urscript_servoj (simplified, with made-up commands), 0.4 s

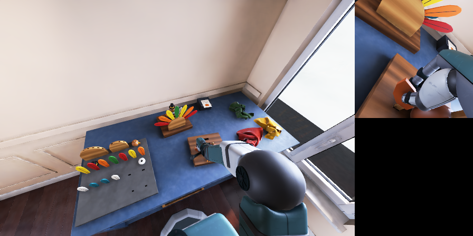R joints -71 42 114 -15 -3, 225 531 106, 4 3 -100, 28 96 4, 2, tips 15 37 125, 21 53 126, 4 55 125. Torso joints 667. Base. Head 70 50. Camera -34 245 855, 22 60 -77, 94 -34 0
servoj([-1.2459, 0.7340, 1.9837, -0.2605, -0.0560])
rq_move(251)
set_thumb([0.015, 0.037, 0.125])
set_index([0.021, 0.053, 0.126])
set_middle([0.004, 0.055, 0.125])
set_torso([0.667])
set_base([0.000, 0.000, 0.0000])
set_head([1.2215, 0.8737])

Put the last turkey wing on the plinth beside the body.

servoj([-1.2444, 0.7475, 1.9803, -0.2675, -0.0570])
rq_move(255)
set_thumb([0.016, 0.049, 0.121])
set_index([0.020, 0.044, 0.123])
set_middle([0.005, 0.052, 0.124])
set_base([0.000, 0.000, -0.0003])
